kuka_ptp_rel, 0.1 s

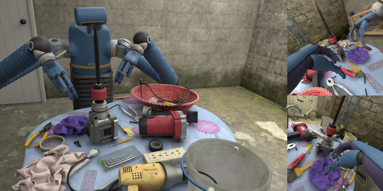R joints 94 37 -51 96 62 -71 49, 913 -124 874, 9 41 -91, 98 12 15, 50, tips 15 9 144, 24 74 142, 7 74 142, -9 31 70. L joints 86 31 -37 103 61 -79 40, 848 81 903, 8 -42 -90, -93 30 -22, 46, tips 15 -11 144, 23 -71 142, 6 -72 142, -9 -31 70. Torso joints 102. Camera 1753 -85 1203, -88 28 -38, 28 96 4

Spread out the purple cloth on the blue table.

R: PTP_REL {A1 0.60, A2 0.09, A3 -1.95, A4 1.38, A5 -1.97, A6 -2.18, A7 -1.23}
R: GRIP(49.9)
L: PTP_REL {A1 -1.89, A2 0.20, A3 0.87, A4 1.35, A5 -0.45, A6 1.04, A7 2.52}
L: GRIP(45.6)
